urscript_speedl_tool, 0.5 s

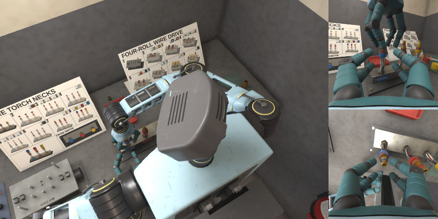R -172 923 390, 2 100 1, 75 -2 66, 27, tips 18 -21 131, 19 21 131, -19 22 131, -19 -21 131. L -173 959 336, -11 -22 97, 99 0 11, 42, tips 19 29 131, 19 -30 132, -19 -29 131, -19 29 131. Base. Camera 1079, -2 86 50, 100 2 0

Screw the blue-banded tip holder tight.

speedl(in_tool([0.010, 0.027, 0.007, 0.00, 0.03, -1.56]), a=5) # right
rq_move(194) # right
set_thumb([0.000, 0.000, 0.000]) # right
set_index([0.000, 0.000, 0.000]) # right
set_middle([0.000, 0.000, 0.000]) # right
set_ring([0.000, 0.000, 0.000]) # right
speedl(in_tool([0.000, 0.000, 0.000, 0.00, 0.00, 0.00]), a=5) # left
rq_move(159) # left
set_thumb([0.000, 0.000, 0.000]) # left
set_index([0.000, 0.000, 0.000]) # left
set_middle([0.000, 0.000, 0.000]) # left
set_ring([0.000, 0.000, 0.000]) # left
set_base([0.000, 0.000, 0.000])
